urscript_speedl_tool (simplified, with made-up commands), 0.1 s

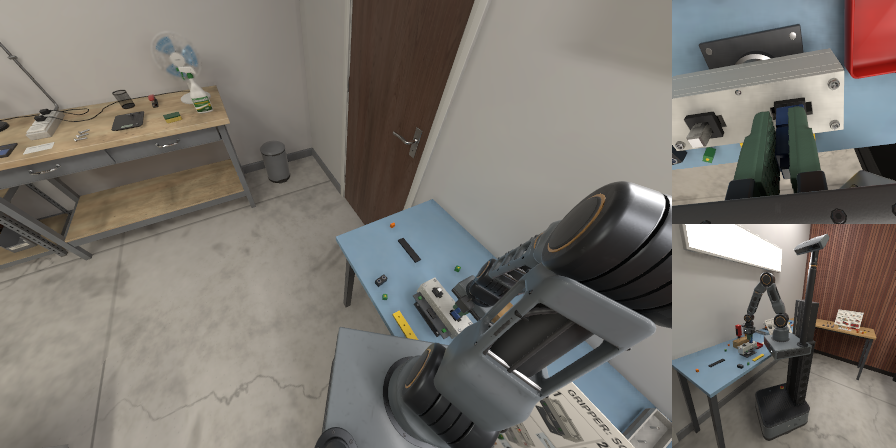R 368 656 223, 0 100 0, 44 0 -90, 11. Base. Camera 1617, 0 77 63, 100 0 0

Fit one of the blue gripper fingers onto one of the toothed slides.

speedl(in_tool([-0.001, 0.004, 0.002, 0.00, 0.00, 0.00]), a=5)
rq_move(184)
set_base([0.000, 0.000, 0.00])
